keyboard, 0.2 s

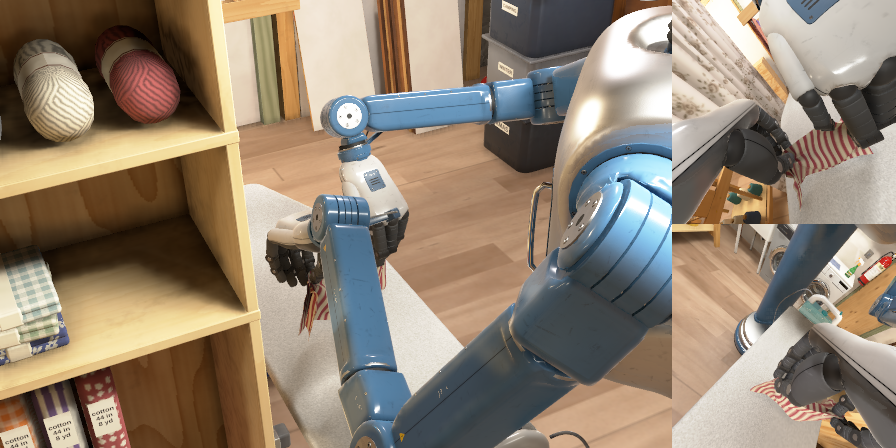R 46 973 1424, -8 99 14, 51 16 -84, 0, tips 21 59 175, 30 76 178, 6 72 175, -17 97 172, -39 73 155. L -93 977 1338, -8 99 14, 52 16 -84, 0, tips 25 -60 173, 29 -83 176, 6 -69 178, -18 -72 173, -39 -75 155. Camera 2028, -3 54 84, 100 5 0

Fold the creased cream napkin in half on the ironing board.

R> d3 f15 s5 j1 L> d3 f15 s5
